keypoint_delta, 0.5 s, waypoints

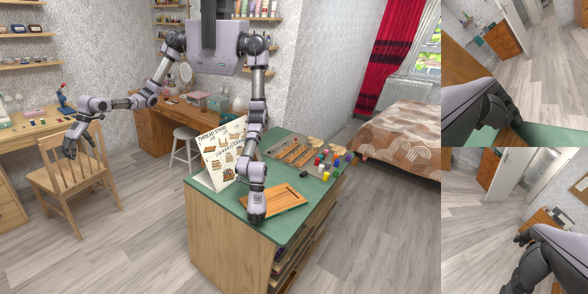R -634 550 913, 0 100 0, -39 0 -92, 96, tips 15 -12 123, 26 105 124, 5 106 125, -16 106 122, -40 102 103. L 140 751 683, 0 100 0, 11 0 99, 0, tips 10 -55 119, 19 -34 118, 5 -45 69, -11 -41 62, -27 -38 56. Base. Camera 1510, 1 49 87, 100 -2 0

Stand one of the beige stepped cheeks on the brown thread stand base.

R500500500500500500500500500 L500503501501499500501499500t510477485i499519485m500499496r500499496l500499497 B500500500
